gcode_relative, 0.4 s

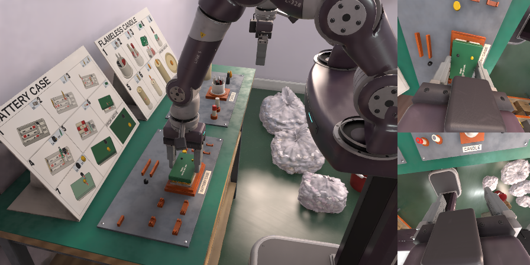R 276 -308 999, 0 0 -100, 0 -100 0, 94. L 444 117 856, 1 0 -100, -100 7 -1, 58. Camera 295 755 1418, 14 -80 -58, -98 -18 0

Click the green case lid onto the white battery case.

T2 G91 G1 X-0.4 Y0.5 Z-8.1 A0.0 B0.0 C0.0 S48.0
